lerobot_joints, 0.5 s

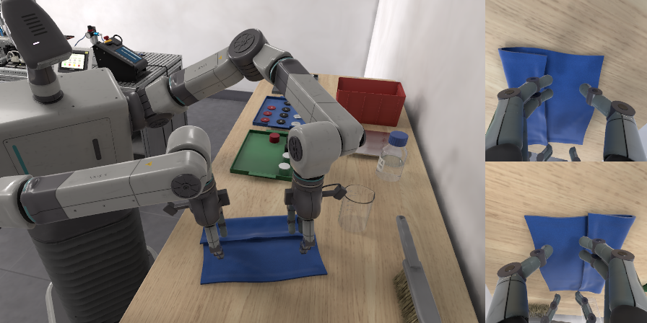R joints 114 -11 -82 52 -87 88 89, 584 226 51, 7 18 -98, -91 42 1, 40, tips 0 -29 146, 12 28 147, -12 28 147. L joints -27 137 29 74 -52 79 -15, 662 385 51, -1 1 -100, 91 -42 -1, 40, tips 0 29 145, 12 -28 147, -12 -28 146. Torso joints 130. Camera 1060 -4 602, -72 43 -55, 52 86 0
{"right_j1.pos": 114.1, "right_j2.pos": -11.1, "right_j3.pos": -82.3, "right_j4.pos": 51.9, "right_j5.pos": -87.4, "right_j6.pos": 88.2, "right_j7.pos": 88.8, "right_grip.pos": 31, "right_thumb_x.pos": 0.0, "right_thumb_y.pos": -29.1, "right_thumb_z.pos": 145.6, "right_index_x.pos": 11.5, "right_index_y.pos": 27.5, "right_index_z.pos": 146.6, "right_middle_x.pos": -11.5, "right_middle_y.pos": 27.8, "right_middle_z.pos": 146.6, "left_j1.pos": -26.6, "left_j2.pos": 136.7, "left_j3.pos": 29.3, "left_j4.pos": 74.5, "left_j5.pos": -52.5, "left_j6.pos": 78.9, "left_j7.pos": -15.5, "left_grip.pos": 32, "left_thumb_x.pos": 0.0, "left_thumb_y.pos": 29.1, "left_thumb_z.pos": 145.4, "left_index_x.pos": 11.5, "left_index_y.pos": -28.2, "left_index_z.pos": 146.7, "left_middle_x.pos": -11.5, "left_middle_y.pos": -27.6, "left_middle_z.pos": 146.2, "t1.pos": 130.0}

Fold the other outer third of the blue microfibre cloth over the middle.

{"right_j1.pos": 114.6, "right_j2.pos": -15.9, "right_j3.pos": -82.3, "right_j4.pos": 36.3, "right_j5.pos": -85.1, "right_j6.pos": 94.0, "right_j7.pos": 78.7, "right_grip.pos": 32, "right_thumb_x.pos": 0.0, "right_thumb_y.pos": -28.9, "right_thumb_z.pos": 145.5, "right_index_x.pos": 11.5, "right_index_y.pos": 28.7, "right_index_z.pos": 145.8, "right_middle_x.pos": -11.5, "right_middle_y.pos": 28.3, "right_middle_z.pos": 146.3, "left_j1.pos": -36.1, "left_j2.pos": 141.1, "left_j3.pos": 38.3, "left_j4.pos": 63.0, "left_j5.pos": -54.2, "left_j6.pos": 84.7, "left_j7.pos": -16.6, "left_grip.pos": 32, "left_thumb_x.pos": 0.0, "left_thumb_y.pos": 29.2, "left_thumb_z.pos": 145.1, "left_index_x.pos": 11.5, "left_index_y.pos": -28.8, "left_index_z.pos": 146.2, "left_middle_x.pos": -11.5, "left_middle_y.pos": -27.8, "left_middle_z.pos": 146.2, "t1.pos": 130.2}
